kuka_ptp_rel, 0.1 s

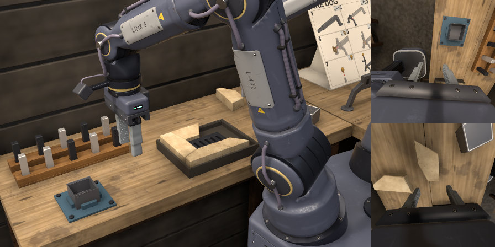R joints 0 38 18 95 -36 59 -48, 486 -129 72, 0 0 -100, -100 9 0, 69. L joints 12 2 -4 110 -21 64 -104, 350 361 163, 0 0 -100, 100 -10 0, 50. Torso joints 455. Base. Camera -380 748 644, 71 -52 -47, -60 -80 -3

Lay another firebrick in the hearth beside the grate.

R: PTP_REL {A1 2.21, A2 -0.73, A3 -0.37, A4 0.41, A5 0.01, A6 -0.63, A7 -2.40}
R: GRIP(70.0)
